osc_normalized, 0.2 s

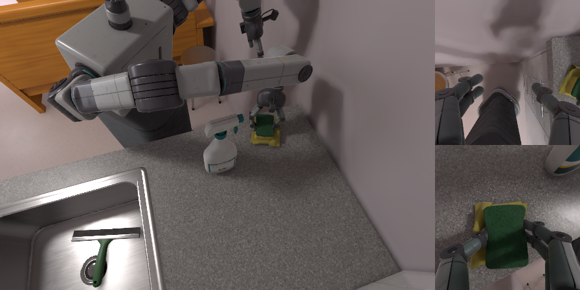R 609 26 949, 10 -36 -93, -93 -36 4, 47, tips 0 -34 146, 12 30 147, -12 30 147. L 471 245 1062, 21 19 -96, 62 -79 -2, 82, tips 0 50 146, 12 -49 147, -12 -49 147. Camera 663 -423 1602, -23 41 -88, 88 47 -1

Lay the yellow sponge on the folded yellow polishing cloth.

[-0.001, -0.002, -0.025, 0.000, 0.000, 0.000, 0.49, 0.000, -0.008, 0.004, 0.000, 0.000, 0.000, 0.000, 0.008, 0.001, 0.000, 0.000, 0.000, 0.000, 0.000, 0.000, -0.30, 0.000, 0.000, 0.000, 0.000, 0.000, 0.000, 0.000, 0.000, 0.000]
